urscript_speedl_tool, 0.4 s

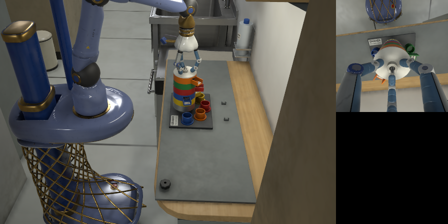R 73 655 1170, 0 100 0, 64 0 77, 41, tips 0 -29 147, 25 14 147, -24 14 147. Base. Camera 1742, 0 60 80, 100 0 0

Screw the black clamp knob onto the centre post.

speedl(in_tool([-0.002, -0.002, -0.012, 0.00, 0.00, 0.00]), a=5)
rq_move(165)
set_thumb([0.000, 0.000, 0.000])
set_index([0.000, 0.000, 0.000])
set_middle([0.000, 0.000, 0.000])
set_base([0.000, 0.000, 0.000])
